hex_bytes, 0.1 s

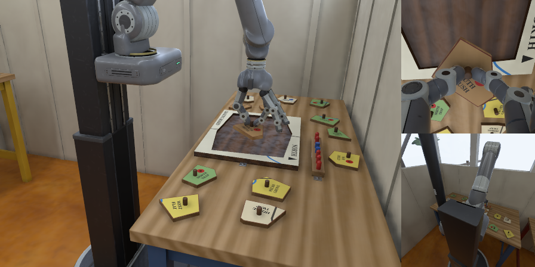R 177 386 1029, 0 100 -1, 92 -1 -39, 7, tips 0 -17 175, 30 108 170, 0 14 178, -30 96 176. Base. Camera 517, 0 39 92, 100 -1 0

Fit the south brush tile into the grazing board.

81E78C8477F77F28DEFFF800800800800800800800800800800800800800800800
